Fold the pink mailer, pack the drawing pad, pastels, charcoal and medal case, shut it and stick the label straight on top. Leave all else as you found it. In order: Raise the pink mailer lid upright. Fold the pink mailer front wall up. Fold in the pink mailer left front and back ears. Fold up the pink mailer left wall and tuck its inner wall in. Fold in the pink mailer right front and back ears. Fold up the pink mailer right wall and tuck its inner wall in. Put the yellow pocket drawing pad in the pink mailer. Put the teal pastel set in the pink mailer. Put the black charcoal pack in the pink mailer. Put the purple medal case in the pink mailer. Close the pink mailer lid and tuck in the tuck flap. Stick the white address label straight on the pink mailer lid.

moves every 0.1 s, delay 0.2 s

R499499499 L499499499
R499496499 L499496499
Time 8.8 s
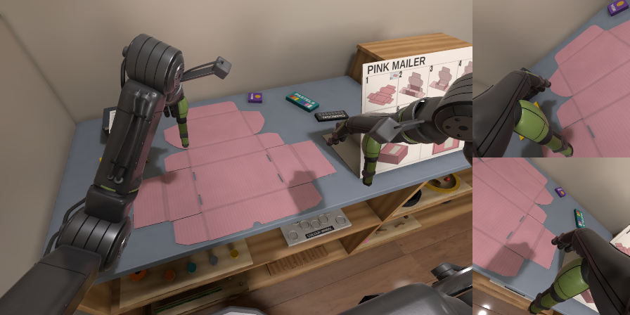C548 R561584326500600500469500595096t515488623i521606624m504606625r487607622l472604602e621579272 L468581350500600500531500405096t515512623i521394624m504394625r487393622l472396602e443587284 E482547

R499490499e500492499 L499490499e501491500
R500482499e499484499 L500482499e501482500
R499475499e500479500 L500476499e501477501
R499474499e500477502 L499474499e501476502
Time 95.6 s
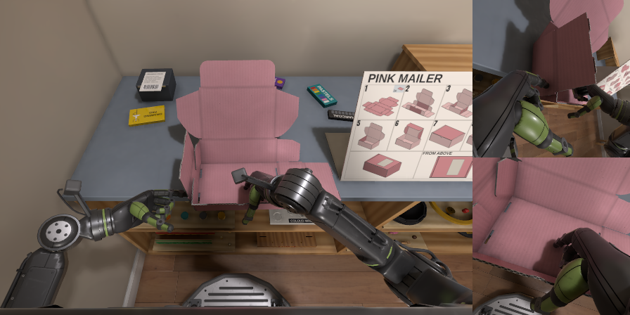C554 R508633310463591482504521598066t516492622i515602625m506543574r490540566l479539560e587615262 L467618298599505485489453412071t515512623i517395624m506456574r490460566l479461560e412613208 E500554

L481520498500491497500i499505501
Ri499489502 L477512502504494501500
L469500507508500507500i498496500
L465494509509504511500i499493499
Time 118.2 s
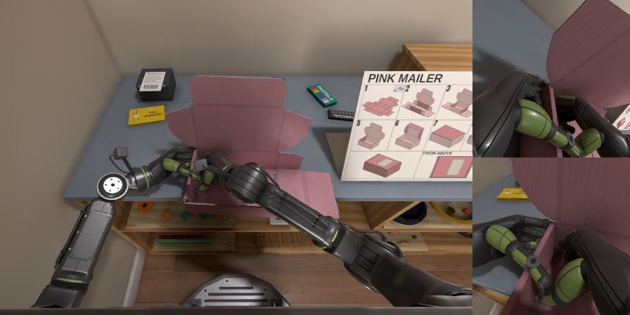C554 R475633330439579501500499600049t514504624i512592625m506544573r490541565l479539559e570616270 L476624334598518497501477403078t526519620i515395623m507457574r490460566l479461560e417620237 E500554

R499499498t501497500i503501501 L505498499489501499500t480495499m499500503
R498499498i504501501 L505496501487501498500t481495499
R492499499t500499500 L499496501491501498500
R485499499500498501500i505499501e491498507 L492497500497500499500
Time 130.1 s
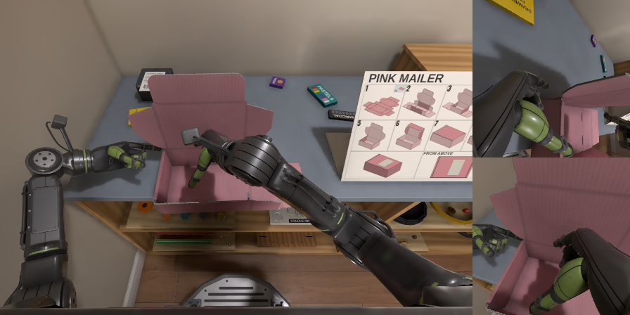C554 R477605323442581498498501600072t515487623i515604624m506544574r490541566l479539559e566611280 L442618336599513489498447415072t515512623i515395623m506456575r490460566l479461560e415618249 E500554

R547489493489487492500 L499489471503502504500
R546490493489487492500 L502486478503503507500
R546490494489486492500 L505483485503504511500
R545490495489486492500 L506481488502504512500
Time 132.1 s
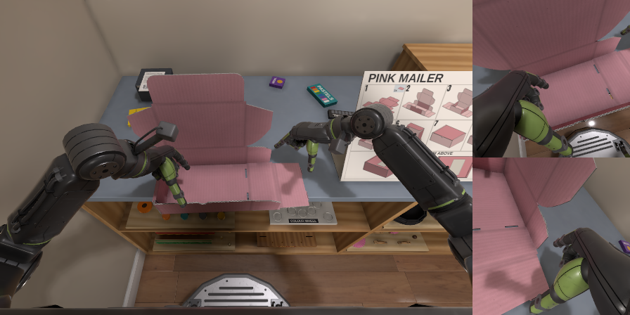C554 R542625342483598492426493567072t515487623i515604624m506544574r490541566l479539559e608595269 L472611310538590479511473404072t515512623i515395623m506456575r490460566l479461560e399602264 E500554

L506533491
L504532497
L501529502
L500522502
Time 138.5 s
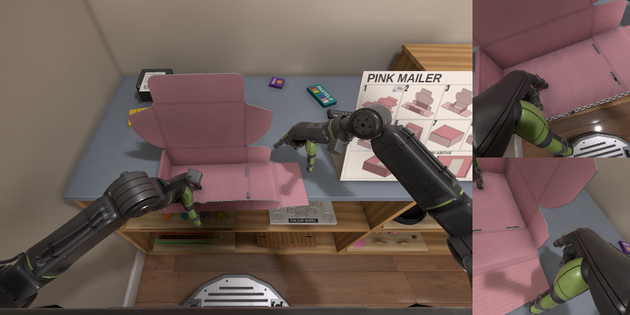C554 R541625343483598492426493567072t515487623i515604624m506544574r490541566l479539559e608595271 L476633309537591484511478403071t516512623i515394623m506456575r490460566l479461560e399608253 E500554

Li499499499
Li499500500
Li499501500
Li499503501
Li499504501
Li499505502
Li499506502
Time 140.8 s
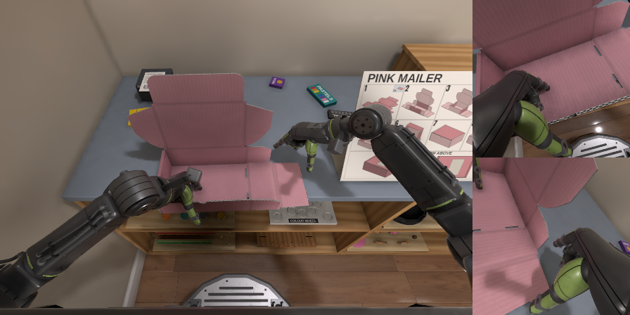C554 R541625342483598492426493567072t515487623i515604624m506544574r490541566l479539559e608595270 L476633310537592484512479403069t515512623i515400625m506456575r490460566l479461560e399607253 E500554

hold
hold
R487505501 Lt501499500
R474509501
R475506497
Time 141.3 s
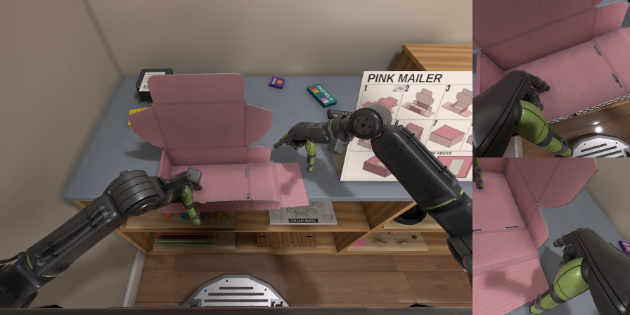C554 R541625342483598492426493567072t515487623i515604624m506544574r490541566l479539559e608595270 L476633310537592484511479403070t515513623i515399625m506456575r490460566l479461560e399607253 E500554

R484502490 Li499509501
R492501481502500502500 Lt500501500
R496501474504501503500 Li499509502
R492500472505501499500
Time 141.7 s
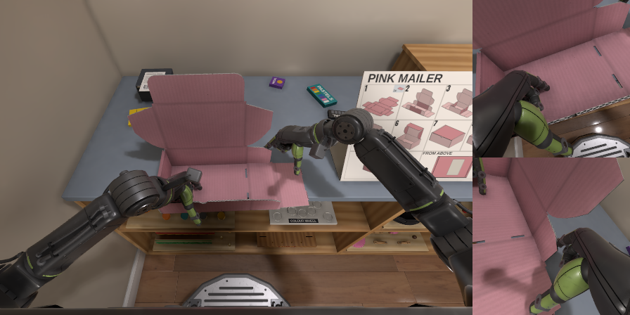C554 R532627340483598492426493567072t515487623i515604624m506544574r490541566l479539559e604598272 L476632310537591484511479403069t515512623i515400625m506456575r490460566l479461560e399607253 E500554

R486498474505500494500i500502499
R479498479505500491500
R474499484505500491500 Lt499499501
R473499491505500496500i501503499 Li498510502
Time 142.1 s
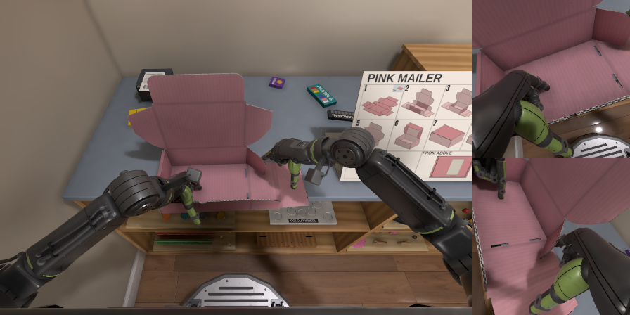C554 R528627329485599499427489567072t515487623i515605624m506544574r490541566l479539559e607600264 L476633310537592484512479403070t515513623i516399625m506456575r490460566l479461560e399607253 E500554

R475501498505501500500i501504499
R476503502504504503500i501505498 Lt500497501
R476504505504507504500i501505498
R480503508504507504500 Lt501497502
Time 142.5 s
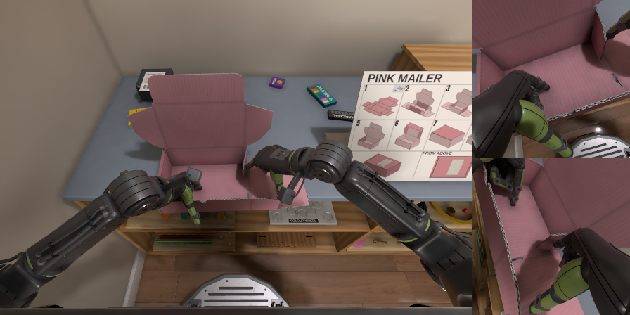C554 R518627325492599507427489567072t515487623i515603624m506544574r490541566l479539559e600605266 L476633310537591484511479403071t515514622i516399625m506456575r490460566l479461560e399607253 E500554

R484503509504507503500i501504499
R491502506502505502500
Lt500501500i498509502
Ri501500500 Lt500502499i498508501
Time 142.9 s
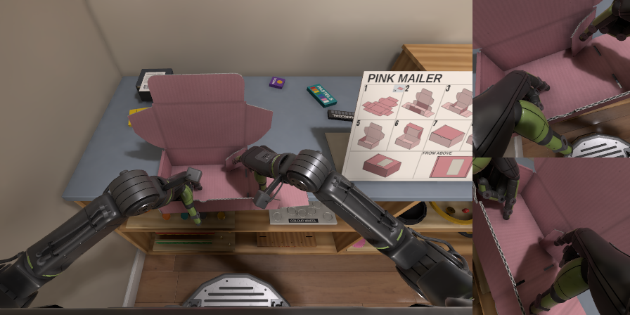C554 R509629328488598514435481574073t515487623i515607623m506544574r490541566l479539559e591611265 L476633310537591484511479403067t515510624i515400625m506456575r490460566l479461560e399607253 E500554

Lt500502500
Li498507501
R502500500500499500500i499500500
R509498496498495498500
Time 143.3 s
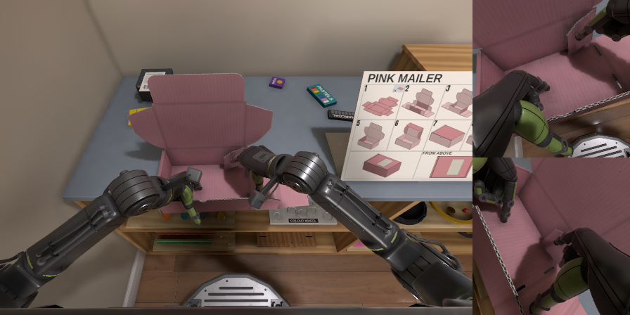C554 R508629328487598515437480575073t515487623i516607623m506544574r490541566l479539559e590612265 L476633310537591484511479403069t516512623i515399625m506456575r490460566l479461560e399607253 E500554

R517496493496492496500i499499500 Li498508501
R526494494495492495500i499499500
R531493497494493495500 Li498509501
R533492504493496500500 Li498510502
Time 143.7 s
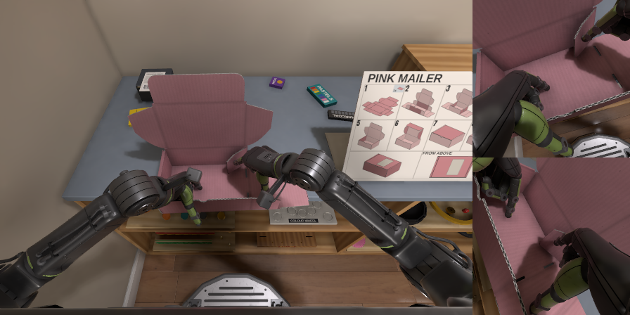C554 R512628327489599511431484571073t515487623i516606624m506544574r490541566l479539559e595609266 L476633310537591484511479403070t515513623i515399625m506456575r490460566l479461560e399607253 E500554

R530492509494498506500
R517490502501498509500
R505488492509498510500
R499488486513497510500
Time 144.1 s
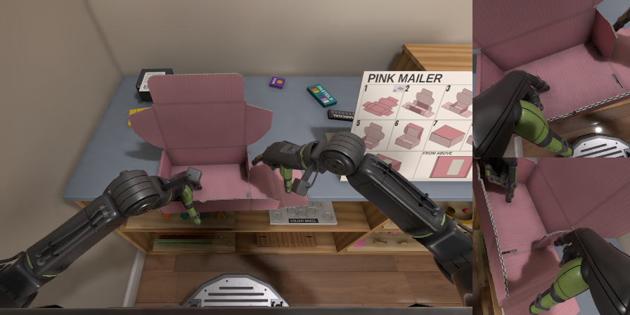C554 R526625327489599502426490567073t515487623i515606623m506544574r490541566l479539559e606600265 L476633310537592484511479403070t516513623i515400625m506456575r490460566l479461560e399607253 E500554

R497488486514497510500
R497488486513497510500
R498490484512497510500
R495498477507498506500
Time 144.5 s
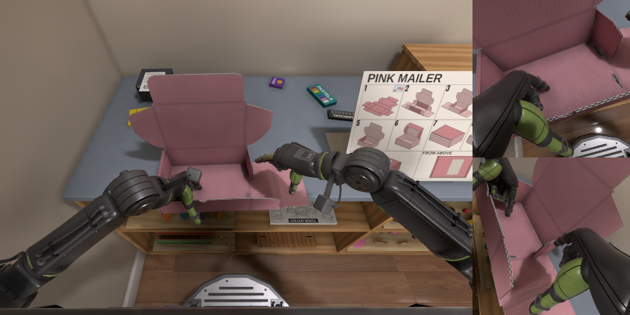C554 R526619323473595518427468560073t515487623i515606623m506544574r490541566l479539559e613599253 L476632310537592484511479403070t516513623i515400625m506456575r490460566l479461560e399607253 E500554

R490507471502500502500
R479508480
R471506493e471530498
R479503500e478521503
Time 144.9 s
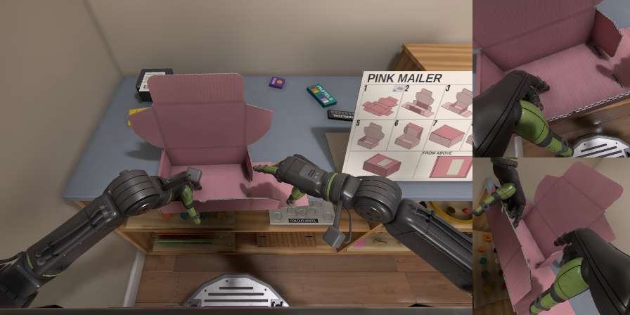C554 R523618313464589528429454554073t515487623i515606623m506544574r490541566l479539559e616598241 L476633310537592484511479403070t516513623i515400625m506456575r490460566l479461560e399607253 E500554

Re493506502
hold
hold
hold
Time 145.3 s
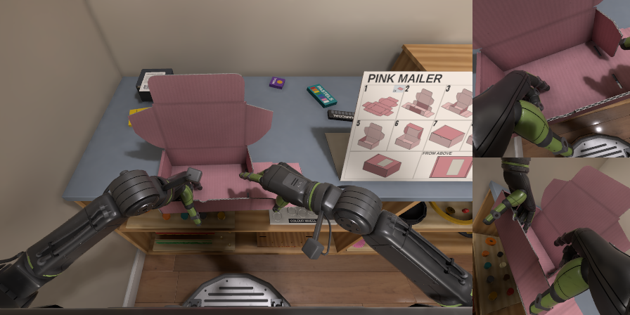C554 R516620311464589528429455554073t515487623i515606623m506544574r490541566l479539559e609606241 L476633310537591484511479403070t516513623i515400625m506456575r490460566l479461560e399607253 E500554

hold
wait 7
R493500504
R488499509
R491498518500501500500
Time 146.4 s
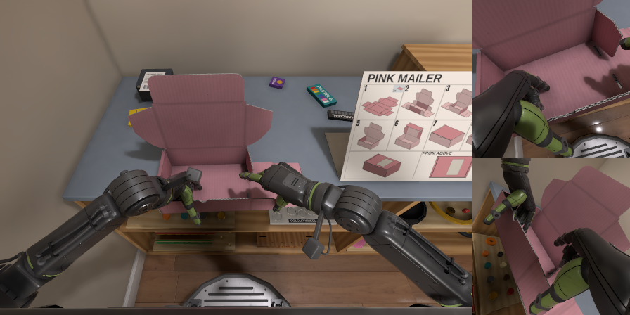C554 R515620311464589528429455554073t515487623i515606623m506544574r490541566l479539559e608606241 L476633310537592484511479403070t516513623i515399625m506456575r490460566l479461560e399607253 E500554

R494497526500503500500
R491498527500504500500t500501500
R486498525500504500500
R481497520500504500500
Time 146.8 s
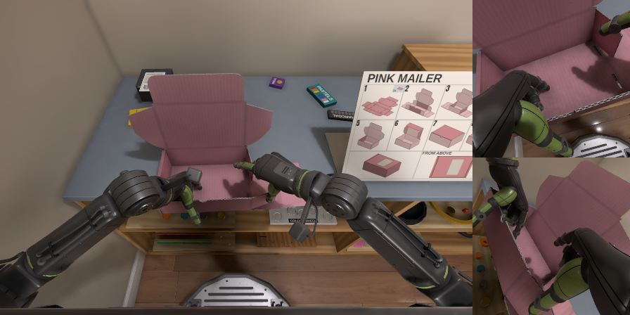C554 R511619320465589529431455556075t516486622i515606623m506544574r490541566l479539559e603610248 L476633310537592484511479403070t516513623i515399625m506456575r490460566l479461560e399608253 E500554

R478498515501504500500t499504501
R479499510501507500500
R481500506500510500500t500504502
R481500500500511500500
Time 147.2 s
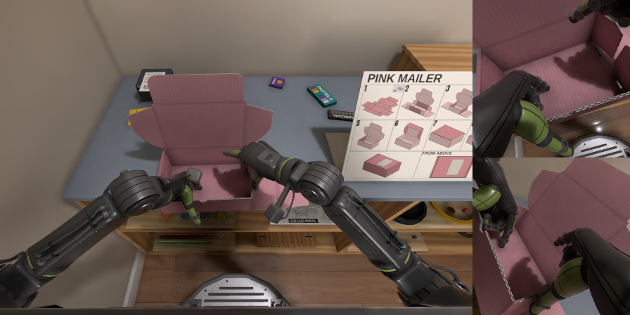C554 R503618327467589531435454560074t515486622i515606623m506544574r490541566l479539559e591615254 L476633310537592484511479403070t516513623i515400625m506456575r490460566l479461560e399607253 E500554

R482500496500511500500
R485500493500510500500
R489501491500509500500e478508487
R494501494t502500500e490504493
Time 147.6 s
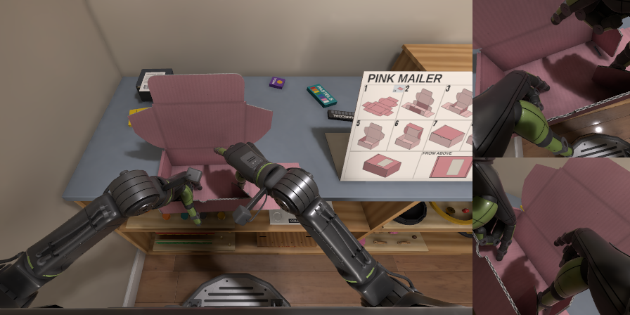C554 R496618327472589536445454570071t514489623i515606623m506544574r490541566l479539559e576622251 L476633310537592484511479403070t516513623i515400625m506456575r490460566l479461560e399607253 E500554

Re497501498
Rt502499499
Rt502499499
hold
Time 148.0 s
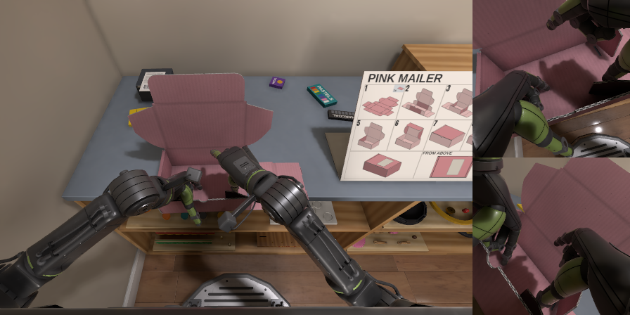C554 R493618325474589538450454573070t515490623i515606623m506544574r490541566l479539559e570624248 L476632310537591484511479403070t516513623i516400625m506456575r490460566l479461560e399607253 E500554

R501500501t501498499
R506500505500496500500t500496498
R513499510500491500500t500495498
R520497509500488500500
R525495504500486500500
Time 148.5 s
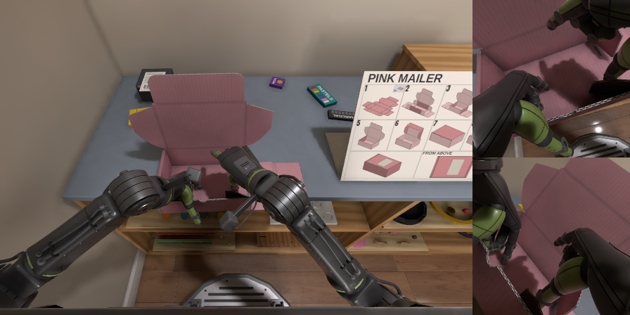C554 R494619326473589537448454572073t516488622i515606623m506544574r490541566l479539559e572623249 L476632310537591484511479403070t516513623i516400625m506456575r490460566l479461560e400607253 E500554

R526494496500488500500t500501501
R524494491500491501500t499503502
R515496493
Rt500502501
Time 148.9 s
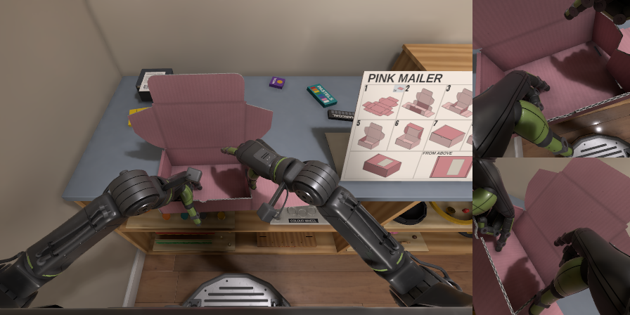C554 R504617327467589532435454561076t516485621i515606623m506544574r490541566l479539559e591615255 L476632310537591484511479403069t516513623i515400625m506456575r490460566l479461560e399607253 E500554

hold
hold
hold
hold
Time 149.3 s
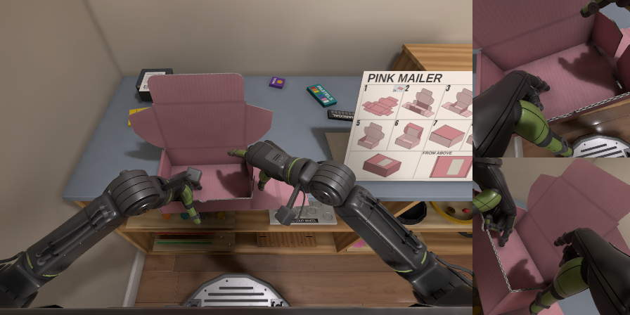C554 R507616325465589530433454558073t515488623i515606623m506544574r490541566l479539559e597612254 L476632310537592484511479403069t516513623i515400625m506456575r490460566l479461560e399607253 E500554

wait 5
R506500497495502504500
R511500492490504508500
R513500490489504510500
R513500490490505510500
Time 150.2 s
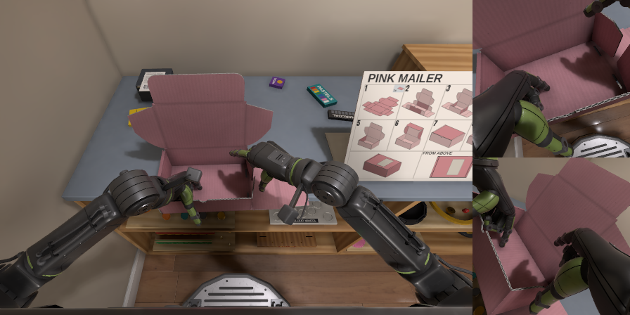C554 R509616323462589527436454562072t515488623i515606623m506544574r490541566l479539559e597612253 L476632310537591484511479403069t516513623i515400625m506456575r490460566l479461560e399607253 E500554

R512500491489505510500
R511499492489505510500
R512499492489505510500
R512499491489505510500
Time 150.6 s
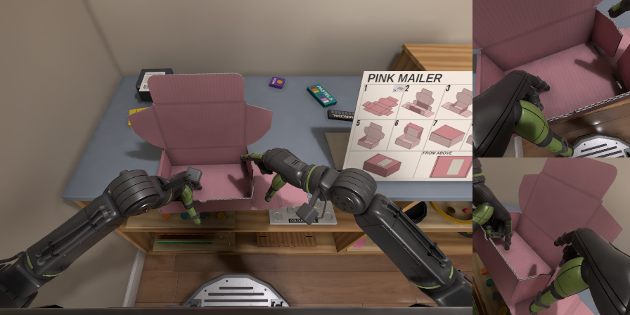C554 R514616319450585515448457574072t515488623i515606623m506544574r490541566l479539559e602610246 L476632310537592484511479403069t516513623i515400625m506456575r490460566l479461560e399607253 E500554

R512499491490505510500
R512500491490505510500
R510503489488505511500
R508507485487505511500
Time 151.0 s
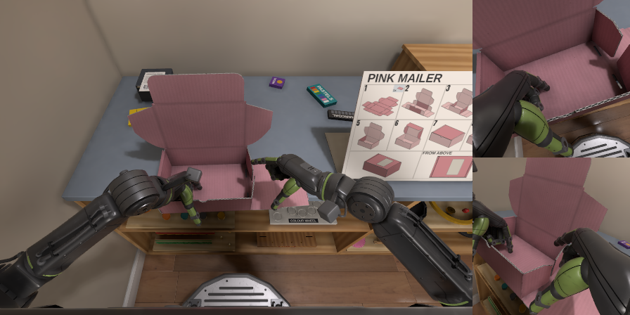C554 R519615314438578507461462584072t515488623i515606623m506544574r490541566l479539559e607608238 L476632310537592484511479403069t516513623i515400625m506456575r490460566l479461560e399607253 E500554

R508509484488506511500
R508509484488506512500
R507508484487506512500
R507508485487505512500
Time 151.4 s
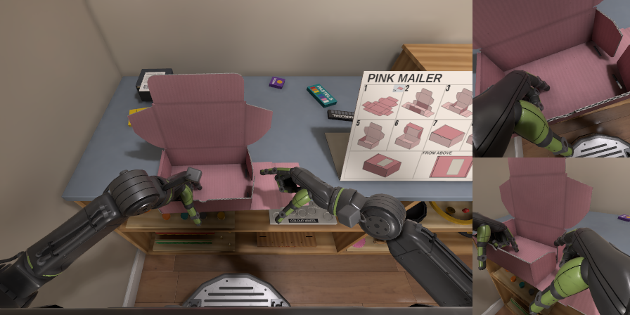C554 R523618307426567499474473593072t515488623i515606623m506544574r490541566l479539559e611604228 L476632310537592484511479403070t516513623i515400625m506456575r490460566l479461560e399607253 E500554

R507508485488505512500
R508508485488506511500
R508508485488506511500
R507508486488505511500
